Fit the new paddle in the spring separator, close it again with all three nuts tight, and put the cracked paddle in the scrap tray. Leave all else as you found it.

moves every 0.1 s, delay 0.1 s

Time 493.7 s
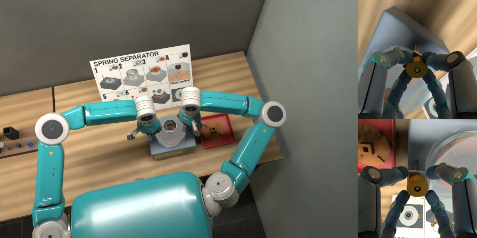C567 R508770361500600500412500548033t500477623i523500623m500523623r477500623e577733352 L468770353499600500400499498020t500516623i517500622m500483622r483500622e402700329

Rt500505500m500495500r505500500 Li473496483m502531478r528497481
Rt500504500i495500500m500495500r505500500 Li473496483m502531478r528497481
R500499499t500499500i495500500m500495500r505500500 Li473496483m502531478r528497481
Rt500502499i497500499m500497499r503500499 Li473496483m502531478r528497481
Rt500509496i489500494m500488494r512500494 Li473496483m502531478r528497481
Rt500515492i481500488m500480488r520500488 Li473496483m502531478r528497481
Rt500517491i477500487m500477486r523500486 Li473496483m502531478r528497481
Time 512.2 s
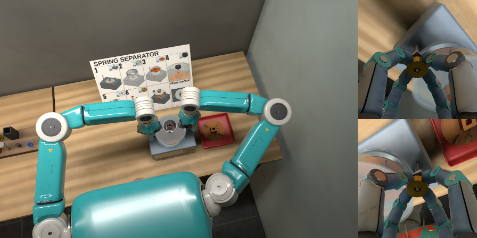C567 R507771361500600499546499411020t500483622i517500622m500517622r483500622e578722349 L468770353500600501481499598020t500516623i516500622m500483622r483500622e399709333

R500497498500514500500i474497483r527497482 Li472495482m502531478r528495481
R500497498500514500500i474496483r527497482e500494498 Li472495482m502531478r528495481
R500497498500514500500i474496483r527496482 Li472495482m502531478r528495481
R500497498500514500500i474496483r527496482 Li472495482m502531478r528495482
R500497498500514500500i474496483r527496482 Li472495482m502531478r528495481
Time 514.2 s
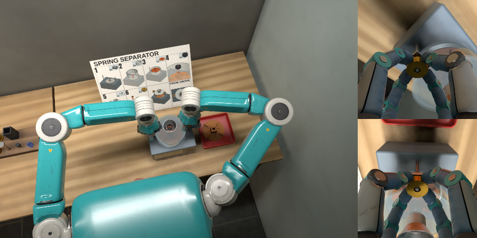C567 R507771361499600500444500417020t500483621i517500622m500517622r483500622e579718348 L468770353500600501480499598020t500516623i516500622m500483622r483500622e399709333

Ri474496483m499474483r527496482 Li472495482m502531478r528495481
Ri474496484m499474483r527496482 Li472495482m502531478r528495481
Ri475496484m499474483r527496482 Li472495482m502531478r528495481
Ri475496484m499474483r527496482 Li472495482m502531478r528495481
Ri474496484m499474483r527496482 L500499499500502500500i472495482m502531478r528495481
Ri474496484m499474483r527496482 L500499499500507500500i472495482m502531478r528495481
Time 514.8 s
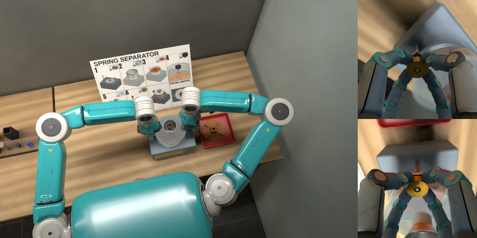C567 R507771361499600500438499422020t500484621i517500622m500517622r483500622e579718348 L468770353500600501481499598020t500516623i516500622m500483622r483500622e399709333

Ri474496484m499474483r527496482 L500499499500512500500i472495482m502531479r528495482
Ri474496484m499474483r527496482 L500499499500514500500i472495482m502531479r528495482
Ri475496484m499474483r527496482 L500499499500514500500t501481489i472495482m502531479r528495482
Ri475496484m499474483r527496482 L500499499500514500500i472495482m502531478r528495481
Ri475496484m499474483r527496482 L500499499500514500500i472495482m502531478r528495481
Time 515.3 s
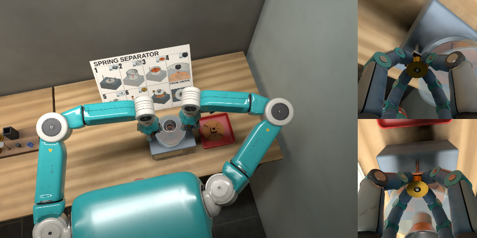C567 R507771361499600500438499422020t500484621i517500622m500517622r483500622e579718348 L468770353500600501506499600020t500516623i516500622m500483622r483500622e398711333

Ri475496484m499474483r527496482 L500499499500514500500i472495482m502531478r528495481
Ri475496484m499474483r527496482 L500498498500514500500i472495482m502531478r528495481
Ri475496484m499474483r527496482 L500498498500514500500i472495482m502531479r528495482
Ri475496484m499474483r527496482 L500499498500515500500i472495481m502531477r528495481
Ri475496484m499474483r527496482 L500499498500515500500i472495481m502531477r528495481
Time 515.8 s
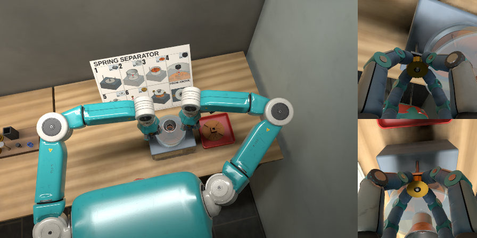C567 R507771361499600500438499422020t500484621i517500622m500517622r483500622e579718348 L468770353500600501531499595020t500516623i516500622m500483622r483500622e398712334

Ri475496484m499474483r527496482 L500499498500514500500i472495482m502531478r528495482
Ri475496484m499474483r527496482 L500499498500514500500i472495482m502531479r528495482
Ri475496484m499474483r527496482 L500499498500514500500i472495481m502531478r528495481
Ri475496484m499474483r527496482 L500499498500514500500i472495482m502531478r528495481
Ri475496484m499474483r527496482 L500499499500515500500i472495482m502531478r528495481
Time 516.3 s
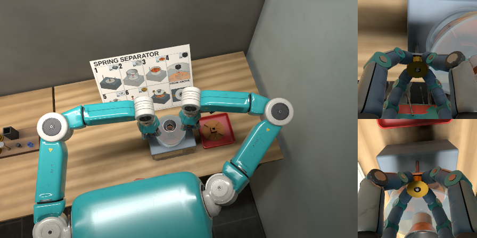C567 R507771361499600500438499422020t500484621i517500622m500517622r483500622e579718348 L468770352500600501554499584020t500516623i516500622m500483622r483500622e398714334

Ri475496484m499474483r527496482 L500498499500515500500i472495481m502531478r528495481
Ri475496484m499474483r527496482 L500498499500512500500i472495482m502530479r528495482
Ri475496484m499474483r527496482 L500498499500507500500i472495482m502530479r528495482
Ri475496484m499474483r527496482 Li472495482m502530479r528495482
Ri475496484m499474483r527496482 Li472495481m502531478r528495481
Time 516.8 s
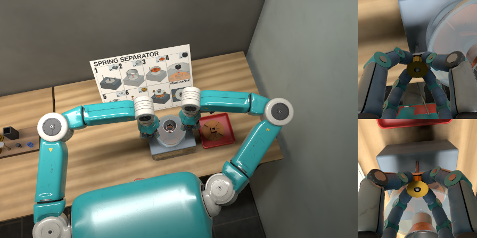C567 R507771361499600500438499422020t500484621i517500622m500517622r483500622e579718348 L468770353501600500567499574020t500516623i516500622m500483622r483500622e398715335

Ri475496483m499474483r527496481 Li472495481m502531478r528495481
R500497498500502500500i475496483m499474483r527496481 Li472495482m502530479r528495482
R500497498500507500500i475495484m499474483r527496482 Li472495482m502530479r528495482
R500497498500510500500i475495484m499474483r527496482 Li472495482m502531479r528495482
R500497498500511500500i475495484m499474483r527496482 Li472495482m502531479r528495481
R500497498500511500500i475495484m499474483r527496482 Li472495482m502531479r528495481
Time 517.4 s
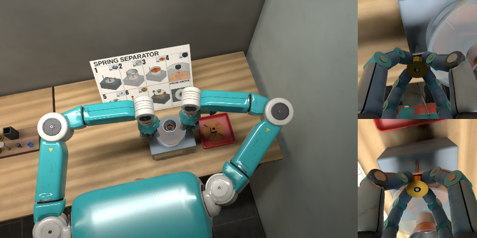C567 R507771361499600500429499430020t500483621i517500622m500517622r483500622e579718348 L468770353501600500567499574020t500516623i516500622m500483622r483500622e398715335

R500497498500511500500i475495484m499474483r527496482 Li472495481m502531478r528495481
R500497498500512500500i475495484m499474483r527495481 Li472495481m502531478r528495481
R500497498500512500500i475495484m499474483r527495481 Li472495481m502531478r528495481
R500497498500511500500i475495484m499474483r527495481 Li472495481m502531478r528495481
R500497498500511500500i475495484m499474483r527495481 Li472495481m502531478r528495481
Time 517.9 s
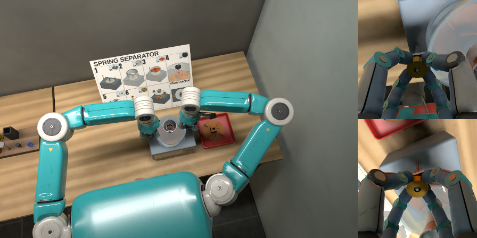C567 R507771361499600500416499446020t500483621i517500622m500517622r483500622e579718348 L468770353501600500567499574020t500516623i516500622m500483622r483500622e398715335

R500497498500512500500i475495484m499475483r527495481e499495499 Li472495481m502531478r528495481
R500497498500512500500t500520488i475495484m499475483r527495481 Li472495482m502531479r528495481
R500497498500512500500i475495484m499475484r527495482 Li472495482m502531479r528495481
R500497498500512500500t500519488i475495484m499475483r527495481 Li472495482m502531479r528495481
R500497498500510500500i475495484m499474483r528495481 Li472495482m502531479r528495481
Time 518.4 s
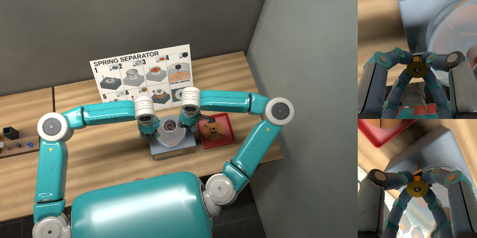C567 R507771361499600500407499462020t500484621i517500622m500517622r483500622e579716347 L468770353501600500567499574020t500516623i516500622m500483622r483500622e398714335

R500497498500507500500t500520488i475495484m499475483r527495481 Li472495482m502531479r528495481
R500497498500505500500i475495484m499475483r527495481 Li472495481m502531478r528495481
R500497498500505500500t500519488i475495484m499475483r528495481 Li472495481m502531478r528495481
R499497498500505500500i475495484m499475483r528495481 Li472495482m502531479r528495481
R499497498500504500500t500520488i475495484m499475483r528495481 Li472495482m502531479r528495481
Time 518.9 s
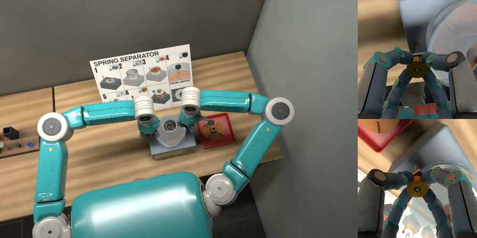C567 R507771361500600500403500474020t500483621i517500622m500517622r483500622e579716347 L468770353501600500567499574020t500516623i516500622m500483622r483500622e398714335

R500497498500503500500t500519488i475495484m499475483r527495481 Li472495482m502531479r528495481
Rt500519489i475495484m499475484r527495482 Li472495481m502531478r528495481
Rt500520488i475495484m499475484r528495482 Li472495481m502531478r528495481
R499497498500501500500i475495484m499475484r528495481 Li472495482m502531479r528495481
Ri475495484m499475484r528495481 Li472495482m502531479r528495481
Rt500519488i475495484m499475483r528495481 Li472495481m502531478r528495481
Ri475495484m499475483r528495481 L500499499500502500500i472494481m502531478r528495481
Ri475495484m499475484r528495481 L499499499500506500500i472494481m502531478r528495481
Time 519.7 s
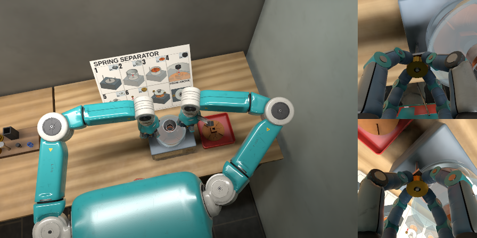C567 R507771361500600500403500476020t500483621i517500622m500517621r483500622e579716347 L468770353501600500567499574020t500516623i516500622m500483622r483500622e398714335

Ri475495484m499475484r528495481 L499498499500510500500i472494481m502531478r528495481
Ri475495484m499475484r528495481 L500498499500511500500i472494482m502531479r528495481
Rt500520488i475495484m499475484r528495481 L500498499500511500500i472494482m502531479r528495481
Ri475495484m499475484r528495481 L500499499500511500500i472494481m502531478r528495481
Rt500519488i475495484m499475484r528495481 L499499499500511500500i472494481m502531478r528495481
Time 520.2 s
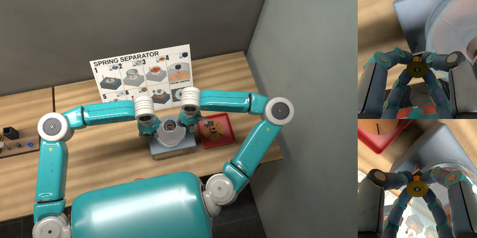C567 R507771361500600500403500476020t500483622i517500622m500517622r483500622e579716347 L468770353501600500578499562020t500516623i516500622m500483622r483500622e398715335

Ri475495484m499475484r528495481 L499498499500511500500i472494482m502531479r528494481
Ri475495484m499475484r528495481 L499498499500511500500i472494482m502531479r528494481
Rt500520488i475495484m499475484r528495481 L499499499500512500500i472494481m502531478r528494481
Ri475495484m499475484r528495481 L499499499500512500500i472494481m502531478r528494481
Rt500519488i475495484m499475484r528495481 L500498498500511500500i472494482m502531479r528494481
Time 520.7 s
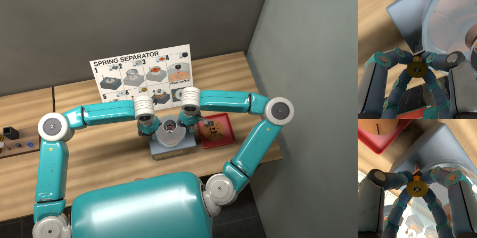C567 R507771361500600500403500476020t500483621i517500622m500517622r483500622e579716347 L468770353501600500589499546020t500516623i516500622m500483622r483500622e397716335

Ri475495484m499475484r528495481 L500498498500510501500i472494482m502531479r528494481
Ri475495484m499475484r528495481 Li473494482m502531478r528494481
Ri475495484m499475484r528495481 Li473494482m502531478r528494481
Rt500520488i475495484m499475484r528495481 Li473494482m502531478r528494481
Ri475494484m499475484r528495481 Li472494482m502531479r528494481
R500497498500502500500t500519488i475494484m498475484r528495481 Li472494482m502531479r528494481
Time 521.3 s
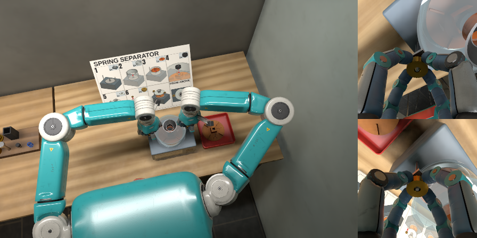C567 R507771361500600500403500476020t500483622i517500622m500517622r483500622e579716347 L468770352500600500593500538020t500516623i517500622m500483622r483500622e398717335

R500497498500505500500i475494484m498475484r528495481 Li472494482m502531478r528494481
R500497498500508500500t500520488i475494484m498475484r528495481 Li472494482m502531478r528494481
R500497498500509500500i475494484m498475484r528495481 Li472494482m502531479r528494481
R500497498500510500500i475494484m498475484r528495481 Li472494482m502531479r528494481
R500497498500510500500i475494484m498475484r528495481 Li472494482m502531479r528494481
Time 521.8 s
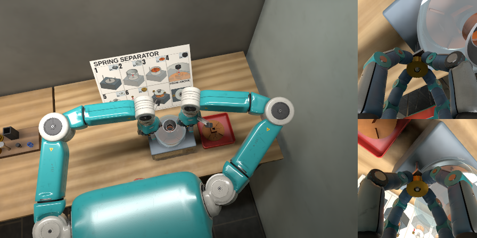C567 R508771361500600500401500488020t500483621i517500622m500517622r483500622e579716347 L468770352500600500593500538020t500516623i517500622m500483622r483500622e398717335

R500497498500508500500i475494484m498475484r528495481 Li472494482m502531478r528494481
R500497498500505500500i475494484m498475484r528495481 Li472494482m502531478r528494481
Ri475494484m498475484r528495481 Li472494482m502531479r528494481
Rt500519488i475494484m498475484r528495481 Li472494482m502531479r528494481
Ri475494484m498475484r528495481 Li472494482m502531479r528494481
Rt500512494i484498492m499484492r518498490 Lt500488494i482498491m501520489r518498490
Rt500502499i497499499m500497499r503499499 Lt500498499i497499499m500504499r503499499
Rt500499500i501500500m500501500r499500500 Lt500501500i501500500m500499500r499500500
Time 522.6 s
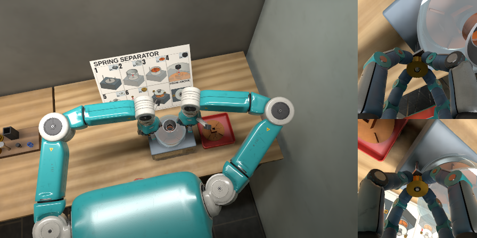C567 R508771361500600500400500495021t500483622i517500622m500517622r483500622e579716347 L468770352500600500593500538021t500517623i517500623m500483623r483500622e398717335

Rt500498500i502500500m500502500r498500500 Lt500502500i502500500m500498500r498500500
Rt500497500i503500500m500503500r498500500 Lt500503499i503500499m500497499r497500499
Rr499500499 Lt500505500i504500500m500495500r495500500
Lt500505500i505500500m500495500r495500500
Rt500500499 Lt500503500r497500501
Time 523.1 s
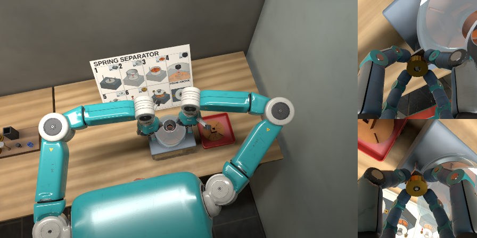C567 R507770361500600500400500496028t500479622i520500622m500521622r479500622e579715347 L468770352500600500593500537031t500522623i522500623m500478623r478500622e398717335

Li502500500
Rt500501500
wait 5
L500499500
hold
hold
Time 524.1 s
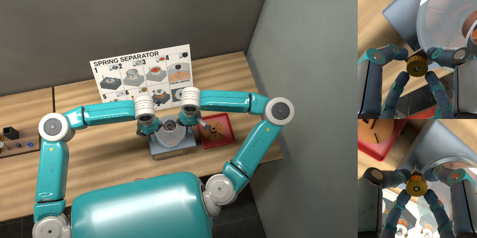C567 R507770361500600500400500496028t500480622i521500622m500521622r479500622e579715347 L468770352500600500593500537035t500524623i524500623m500476623r476500623e398717335

hold
R500491500 L500491499
R500483500 L500483499
R501479499t500499500i501500500r499500501 L500479499
R501479499t500498501i502500500m500501500r498500501 L500479498
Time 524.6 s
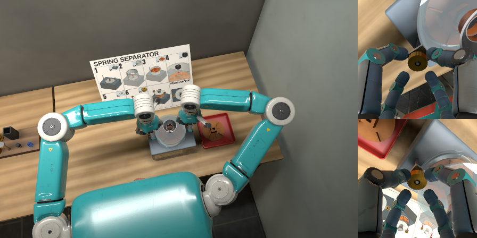C567 R508765361500600500400500496028t500480622i521500622m500521622r479500622e579713346 L468765352500600500593500536035t500524623i524500623m500476623r476500623e398714334

R500480499t500497501i503500501m500502501r497500501 L499479499
R499481499t500497501m500503501 L499481500
R500487499 L499488499
Ri501500500 L500495499
hold
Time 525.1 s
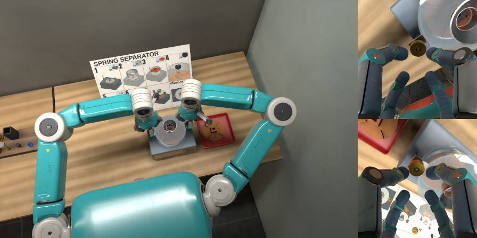C567 R508758361500600500400500496034t500476623i523500623m500524623r476500623e578711346 L468758352500600500593500537035t500524623i524500623m500476623r476500623e398710333

hold
hold
hold
R500500500
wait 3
R502496501t500491500i509500500m500508500r491500500 L496496499t500509500i509500500m500491500r491500500
R504494504t500483500i517500500m500517500r483500500 L492494499t500517500i517500500m500483500r482500500
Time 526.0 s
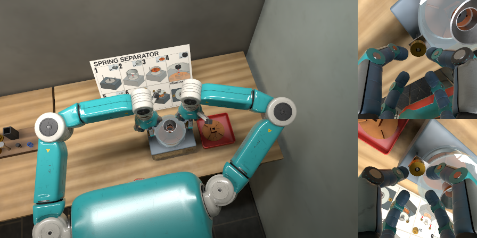C567 R508758361500600500400500496035t500476623i524500623m500524623r476500623e578711346 L468758352500600500593500536036t500524623i524500623m500475623r476500623e398710333

R506492506t500476500i524500500m500524500r476500500 L488492498t500524500i524500500m500476500r475500500
R507491508t500474500i527500500m500528500r473500500 L485492498t500526500i527500500m500473500r472500500
R508489510t500473500i528500500m500529500r471500500 L482490498t500527500i529500500m500472500r472500500
R508489511t500475499i527500499m500527499r473500499 L480489497t500522500i527500499m500474499r474500499
R509488511t500483499 L479488497i518500499m500482499
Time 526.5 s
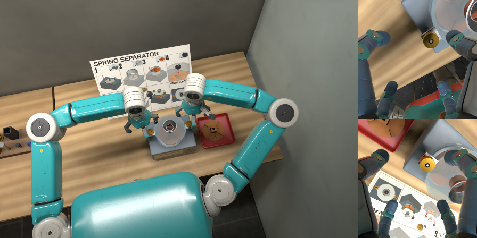C567 R511754365500600500400500496097t500444624i554500624m500555624r446500624e579710344 L461755352500600500593500537098t500557624i555500624m500445624r445500624e392709332

R509488512i510500499 L478487497t500508499
R510487514r497500500 L476487497500500500500m500497500
R511487515 L475487498
R511487515 L475486498t500501500
R511487514 L476486497
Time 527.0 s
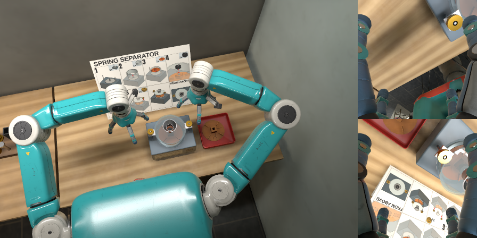C567 R516748373500600500400500496126t500427623i573500623m500573623r427500623e580710343 L448748351501600500593499537126t500572623i573500623m500427623r428500623e380707330

R510487514 L476487497
R510487514 L475488497
R509488513 L476488497
R509489511 L478489498
R509490510 L481490498
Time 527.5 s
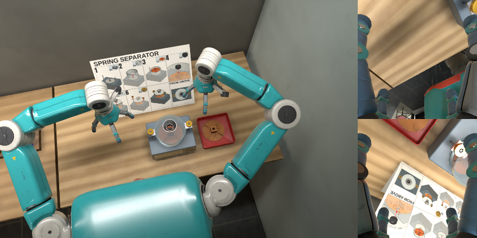C567 R522742381500600500400500496126t500427623i573500623m500573623r427500623e580709343 L434742350501600500593499536126t500573623i573500623m500427623r427500623e367705324

R508491509 L483491499e487492489
R507492507e499496499 L486492499e490489488
R505494505 L490493499e493491491
L494495498
R501498501
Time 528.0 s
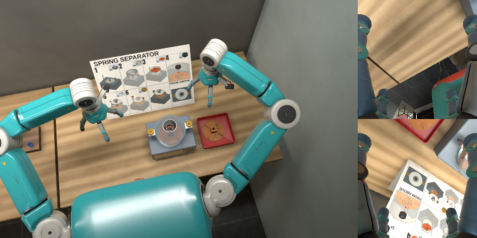C567 R525738385500600500400500496126t500427623i573500623m500573623r427500623e579708343 L426738350501600500593500536126t500573623i573500623m500427623r427500623e362701320

hold
hold
hold
hold
hold
